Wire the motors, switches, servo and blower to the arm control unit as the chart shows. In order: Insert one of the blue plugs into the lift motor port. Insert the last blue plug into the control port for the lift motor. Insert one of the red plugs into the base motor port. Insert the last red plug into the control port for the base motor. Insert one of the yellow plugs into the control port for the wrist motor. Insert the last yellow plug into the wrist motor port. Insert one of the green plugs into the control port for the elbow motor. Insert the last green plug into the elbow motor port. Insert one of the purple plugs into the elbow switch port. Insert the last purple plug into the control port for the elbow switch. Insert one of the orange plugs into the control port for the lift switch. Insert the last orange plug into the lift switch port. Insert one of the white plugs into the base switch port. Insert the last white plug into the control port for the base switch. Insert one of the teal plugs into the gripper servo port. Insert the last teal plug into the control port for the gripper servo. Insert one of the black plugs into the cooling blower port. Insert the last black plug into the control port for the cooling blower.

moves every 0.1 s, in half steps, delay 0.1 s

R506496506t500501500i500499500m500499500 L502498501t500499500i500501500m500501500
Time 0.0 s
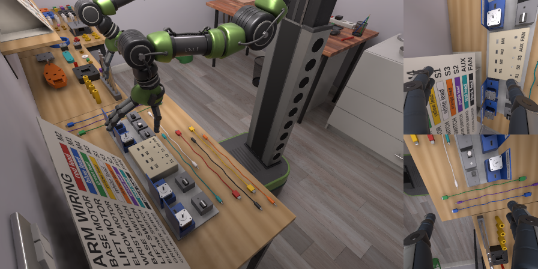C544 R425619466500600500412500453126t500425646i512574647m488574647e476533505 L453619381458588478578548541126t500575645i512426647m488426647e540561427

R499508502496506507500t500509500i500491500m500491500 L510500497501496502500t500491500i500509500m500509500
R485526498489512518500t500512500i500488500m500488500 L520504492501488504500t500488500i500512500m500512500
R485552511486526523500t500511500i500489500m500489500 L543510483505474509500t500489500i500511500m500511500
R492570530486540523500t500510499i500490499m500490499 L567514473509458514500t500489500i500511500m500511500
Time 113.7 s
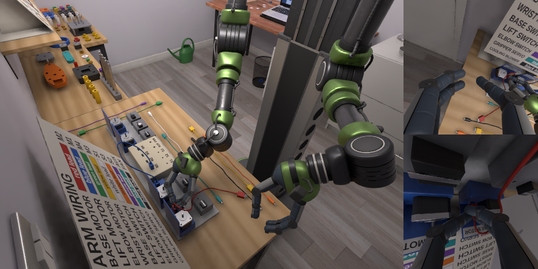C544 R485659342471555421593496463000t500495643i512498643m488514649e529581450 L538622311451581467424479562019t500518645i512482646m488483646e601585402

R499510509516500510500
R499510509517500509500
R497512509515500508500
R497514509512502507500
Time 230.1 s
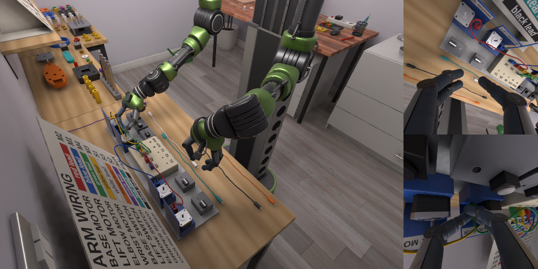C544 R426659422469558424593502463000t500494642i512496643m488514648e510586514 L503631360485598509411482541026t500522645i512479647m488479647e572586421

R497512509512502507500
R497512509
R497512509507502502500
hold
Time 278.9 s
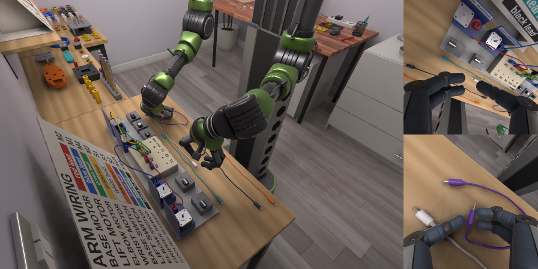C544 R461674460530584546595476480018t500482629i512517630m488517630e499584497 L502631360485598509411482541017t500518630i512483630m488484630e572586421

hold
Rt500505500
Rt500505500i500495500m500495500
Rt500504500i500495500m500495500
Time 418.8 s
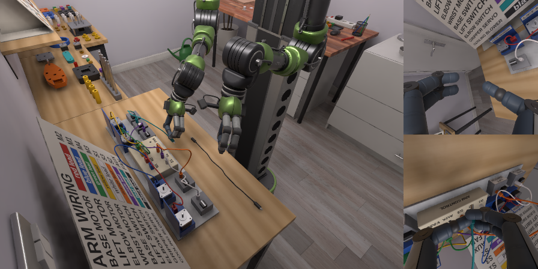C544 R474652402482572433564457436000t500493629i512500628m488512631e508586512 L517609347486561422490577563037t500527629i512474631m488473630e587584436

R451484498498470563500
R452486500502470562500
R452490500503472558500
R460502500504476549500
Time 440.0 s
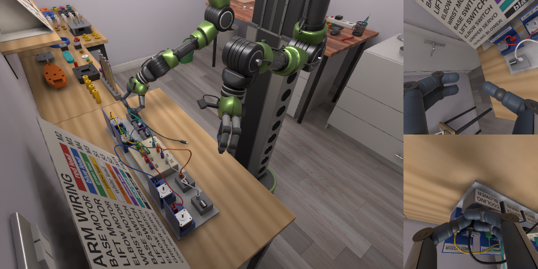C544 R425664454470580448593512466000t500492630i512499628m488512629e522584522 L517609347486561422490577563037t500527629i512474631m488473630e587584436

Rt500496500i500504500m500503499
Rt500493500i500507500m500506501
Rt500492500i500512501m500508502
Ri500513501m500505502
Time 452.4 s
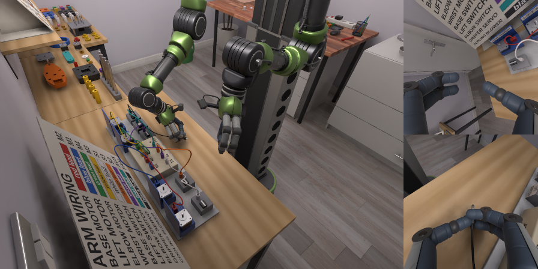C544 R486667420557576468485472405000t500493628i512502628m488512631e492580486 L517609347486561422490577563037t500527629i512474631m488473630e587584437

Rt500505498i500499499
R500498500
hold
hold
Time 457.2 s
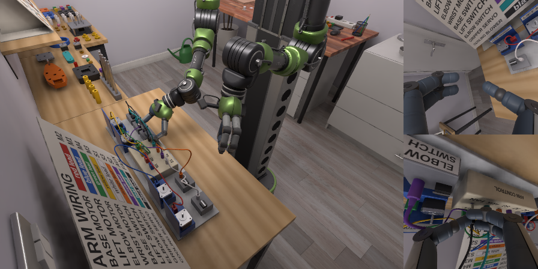C544 R454658408461564433590511458000t500494629i512502628m488513632e509586513 L517609347486561422490577563037t500527629i512474631m488473630e587584436

R501504502
R501506502
hold
R501506502t500509495i500497499m500489495
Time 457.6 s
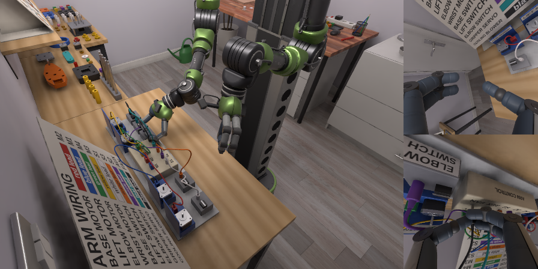C544 R454658408461563433590511458000t500494628i512502628m488513632e508586512 L517609347486561422490577563037t500527629i512474631m488473630e587584436

R501508504t500510493i500496498m500488494
R501510504t500512492i500495497m500486493
Rt500513490i500494496m500485492
R501498502t500515488i500493495m500483490
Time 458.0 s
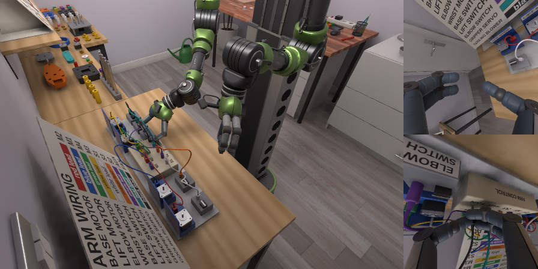C544 R454659408461563433590511458000t500494628i512500628m488513632e508586512 L517609347486561422490577563037t500527629i512474631m488473630e587584436

hold
R501498502
Rt500514489
hold
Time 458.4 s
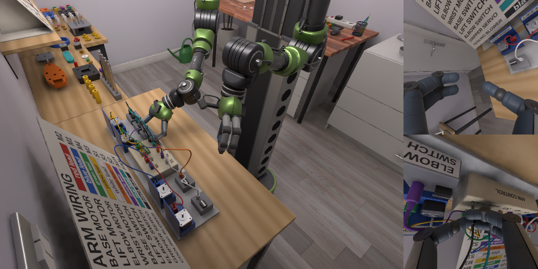C544 R454659408461564434590511458000t500495628i512500627m488513632e508586512 L517609347486561422490577563037t500527629i512474631m488473630e587584436

hold
R506500505495502506500t500513491i500495497m500484492
R508502506490502509500t500510494i500498499m500487494
R508504506494500506500t500506496i500501500m500490495
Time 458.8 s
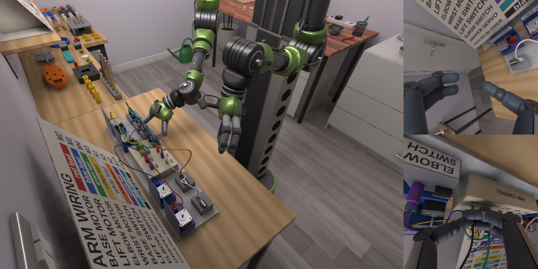C544 R454659408459561432589513457000t500494628i512500627m488513632e508586512 L517609347486561422490577563037t500527629i512474631m488473630e587584436

R504508505499500498500t500508495i500499499m500489494
R502510506513500488500t500510493i500497498m500487493
R501512504521500481500t500511492i500495497m500486492
R501514504527500477500t500513491i500494497m500485492
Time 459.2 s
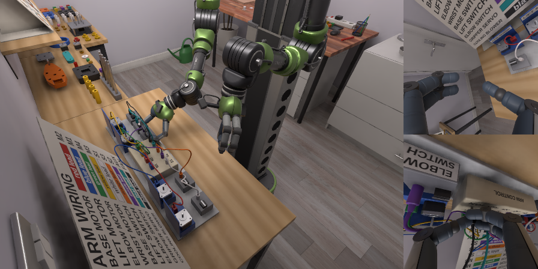C544 R455659408461566435590510457000t500494628i512501628m488513632e508586512 L517609348486561422490577563037t500527629i512474631m488473630e587584436

R501516504528500477500t500514489i500493496m500483491
R502518506523500480500t500515489m500483491
R502518506518498484500
R504518505
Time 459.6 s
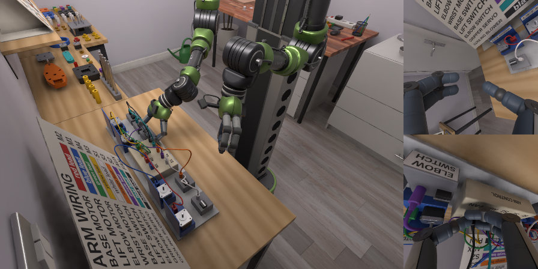C544 R455661409471579445591505459000t500494628i512499627m488513631e508586509 L517609348486561422490577563037t500527629i512474631m488473630e587584436

hold
hold
hold
R503504503500500500500
R503500503
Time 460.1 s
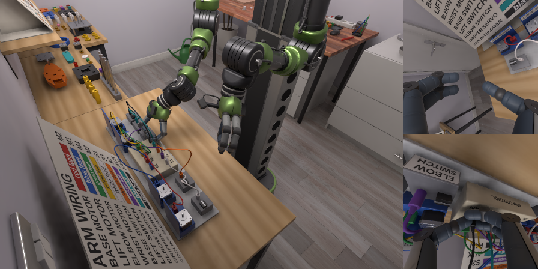C544 R455661409472579446591505459000t500494628i512499628m488513631e507586509 L517609348486561422490577563037t500527629i512474631m488473630e587584436

Rt500509492i500500498m500488493
Rt500498498i500510501m500497497
Rt500489501i500515503m500503499
Rt500488501i500516503m500505500
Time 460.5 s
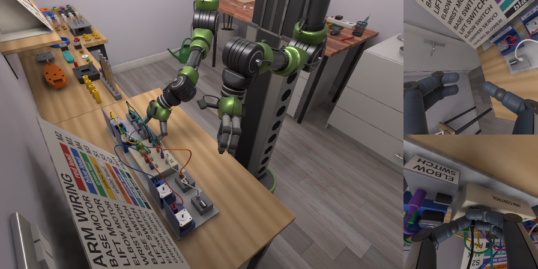C544 R455661409472579446591505459006t500488628i512509629m488513630e508586509 L517609347486561422490577563037t500527629i512474631m488473630e587584436

R501498502t500488502
Rt500492501i500508501
Ri500505501m500501500
Ri500504502
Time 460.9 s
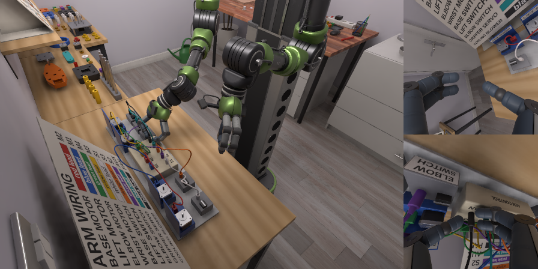C544 R455661409472579446591505459021t500479630i512516630m488517631e508586509 L517609347486561422490577563037t500527629i512474631m488473630e587584436

R506494506i500503502
R512486513t500501500i500503502
R522474525t500502500i500502501
R531460539t500497500i500505500m500506500
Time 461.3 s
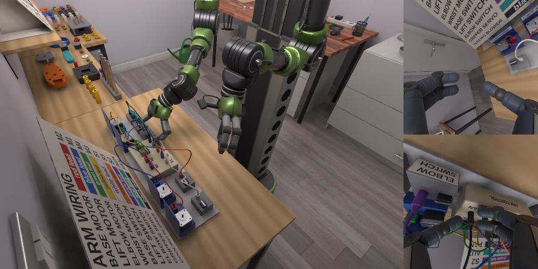C544 R457658411472579446591504459022t500479630i512519631m488517631e508586512 L517609347486561422490577563037t500527629i512474631m488473630e587584436

R540448555t500488500i500513499m500515500
R543438571t500485505i500516504m500517505
R544432581i500512504
R540430588
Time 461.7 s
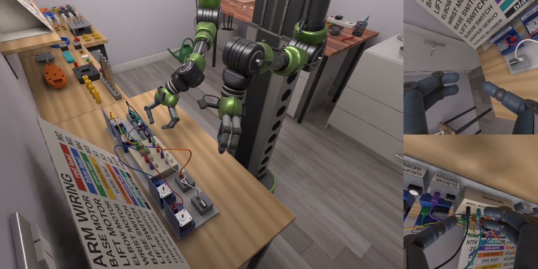C544 R465647424472579446591504459052t500465634i512534635m488534635e511585527 L517609347486561422490577563037t500527629i512474631m488473630e587584436

R536428589m500503501
R531430589t500499500
R529436581
R524446570
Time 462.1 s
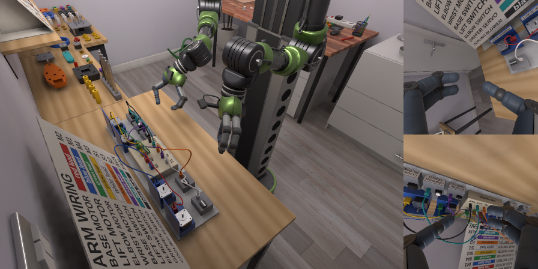C544 R471635439472579446591504459055t500463634i512535635m488535635e512580545 L517609348486561422490577563037t500527629i512474631m488473630e587584436

R518458553
R513472536
R508484519
hold
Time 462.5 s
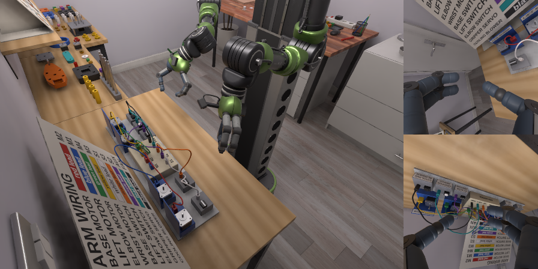C544 R473630445472579446591504459055t500463634i512535635m488536635e512577553 L517609348486561422490577563037t500527629i512474631m488473630e587584436

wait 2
Ri500501500
Rt500495504i500506504m500505504
Rt500482510i500518510m500517510
Rt500473512i500529512m500529512
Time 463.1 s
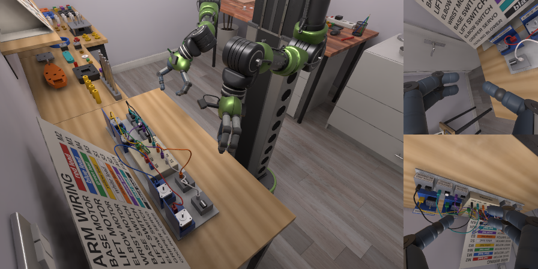C544 R473630445472579446591504459061t500461636i512538637m488538638e512577553 L517609348486561422490577563037t500527629i512474631m488473630e587584436

Rt500468507i500527508m500527508
Ri500522502m500522502
hold
hold
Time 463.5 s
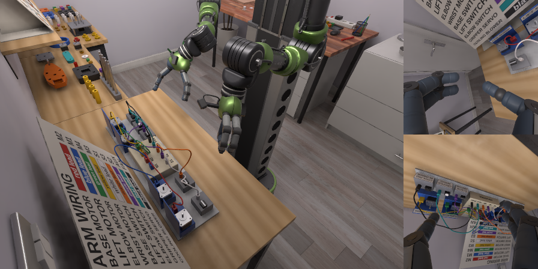C544 R473630445472579446591504459126t500426646i512573647m488573647e512577553 L517609348486561422490577563037t500527629i512474631m488473630e587584436

Rt500499500
R502500499501502502500t500504500i500496500m500496500
R502504487501504504500t500512500i500488500m500488500
R503508470502504506500
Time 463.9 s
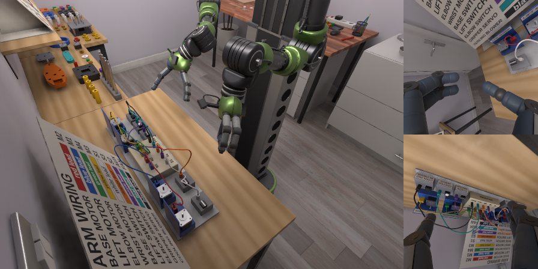C544 R473631444470579447590506458116t500433646i512566647m488566647e511577552 L517609348486561422490577563037t500527629i512474631m488473630e587584436

R504512459502506506500t500511499i500489499m500490499
R505512455502506506500t500511499i500489499m500490499
R506514456504508507500t500512500i500489500m500489500
R504512457504506507500t500512500i500488500m500488500
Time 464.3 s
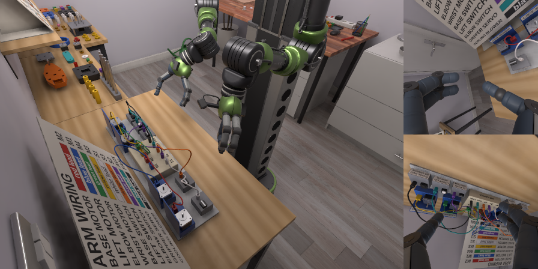C544 R473633437465579449589509455093t500445645i512555646m488555646e509581543 L517609347486561422490577563037t500527629i512474631m488473630e587584436

R504512457502506508500t500513500i500487500m500488500
R506512456502506508500t500512500i500488500m500488500
R506512458502508508500t500512500i500488500m500488500
R506512456504508505500t500512500i500488500m500488500
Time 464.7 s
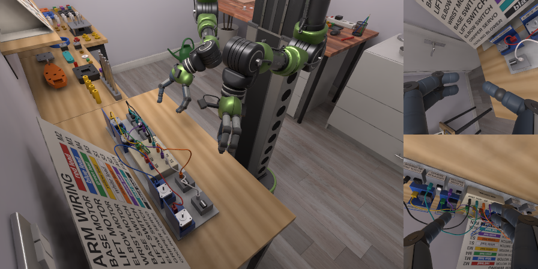C544 R474635429460578452586515451065t500459645i512541646m488541647e508584533 L517609347486561422490577563037t500527629i512474631m488473630e587584436

R504512457504506505500t500512500i500488500m500488500
R504512457504506507500t500512500i500488500m500488500
R506512458502506508500t500512500i500488500m500488500
R506512458502506508500t500512500i500488500m500488500
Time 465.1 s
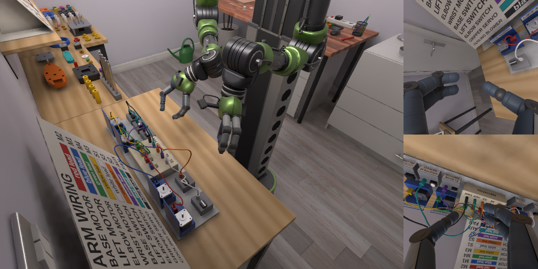C544 R474638420454577456583520448033t500475645i512525647m488526647e508585522 L517609347486561422490577563037t500527629i512474631m488473630e587584436

R506512456502506506500t500502500i500498500m500498500
R504512457504508505500t500511497i500492498m500491498
R504512457504508505500t500503500i500495500m500495500
R504512459504506507500t500510497i500492498m500492498
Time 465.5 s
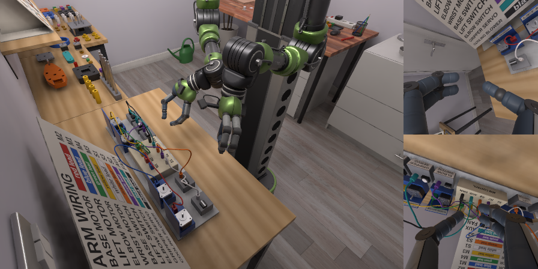C544 R474640412449576460580524444018t500483644i512518646m488518646e509586511 L517609347486561422490577563037t500527629i512474631m488473630e587584436

R504512459502506508500t500499502i500499501m500499501
R504512459502506508500t500504499i500497499m500497499
R502512464502506506500t500509497i500493498m500492498
R499510471501504504500t500497501i500501501m500500501
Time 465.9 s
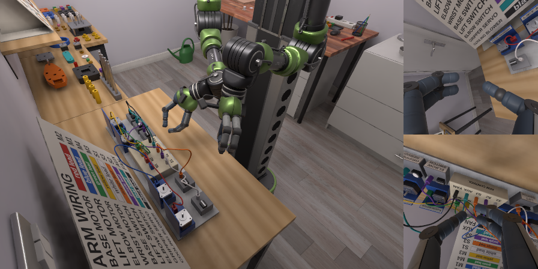C544 R474643405444574463576528442006t500490643i512513645m488513645e510585500 L517609347486561422490577563037t500527629i512474631m488473630e587584436

R496510480
R492510488
R491512492t500497501
R490510495m500501500
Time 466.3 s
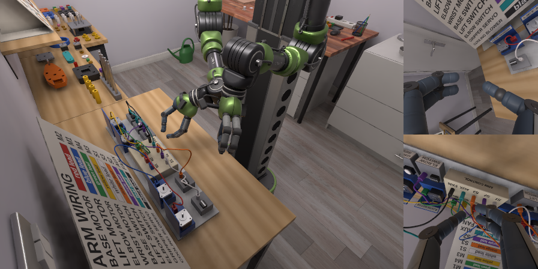C544 R473645402444574463576529442017t500482646i512517647m488516647e510584495 L517609347486561422490577563037t500527629i512474631m488473630e587584436

R490512495
R489510493
R491510492
R491510492
